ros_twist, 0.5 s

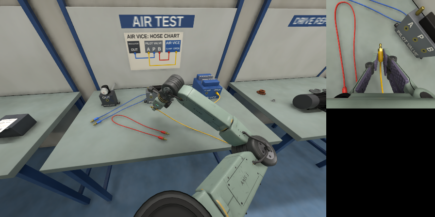R 714 157 107, 40 42 -82, 90 -37 24, 13. Base. Head 11 40. Camera 239 17 512, 75 15 -64, 20 -98 0

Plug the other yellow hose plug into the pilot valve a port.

twist: {linear: {x: 0.071, y: 0.050, z: -0.005}, angular: {x: -0.01, y: 0.02, z: -0.71}}
gripper: {position: 0.000}
cmd_vel: {linear: {x: 0.000, y: 0.000}, angular: {z: 0.000}}
head: {pan: 0.00, tilt: 0.00}
